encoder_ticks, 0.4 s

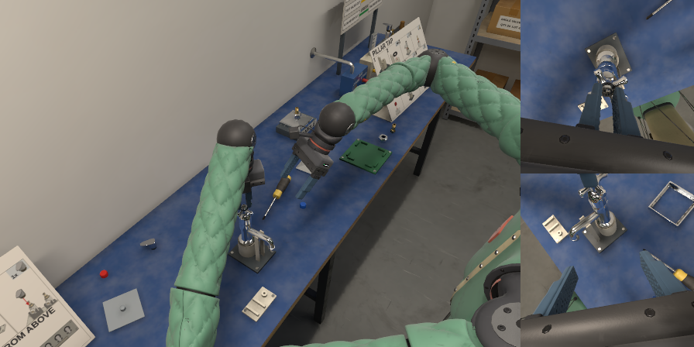R joints 84 44 -81 129 -105 64 -153, 633 7 218, 27 50 -82, 88 -48 -1, 80. L joints 67 36 -55 113 80 -117 29, 703 133 210, -2 1 -100, -64 -77 1, 15. Torso joints 645. Base. Camera 232 652 965, 45 -57 -68, -80 -60 -3
3006,2544,1126,3517,849,2782,303,80,2805,2461,1426,3333,2961,722,2376,15,645,0,0,2048

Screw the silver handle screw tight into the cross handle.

3006,2544,1126,3517,849,2782,303,80,2804,2462,1425,3336,2956,723,2377,9,645,0,0,2048
